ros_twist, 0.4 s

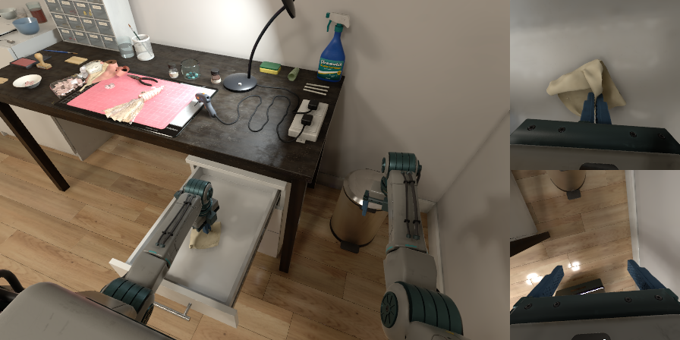R 713 -168 670, -1 -16 -99, -14 -98 16, 110. L 558 377 523, 0 0 -100, 98 -18 -1, 2. Head 21 46. Camera 129 30 1371, 65 25 -72, 36 -93 0

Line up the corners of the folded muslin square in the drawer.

right_twist: {linear: {x: 0.000, y: 0.000, z: 0.000}, angular: {x: 0.00, y: 0.00, z: 0.00}}
right_gripper: {position: 0.110}
left_twist: {linear: {x: 0.042, y: -0.001, z: 0.007}, angular: {x: -0.01, y: 0.00, z: 0.65}}
left_gripper: {position: 0.005}
head: {pan: 0.00, tilt: 0.00}
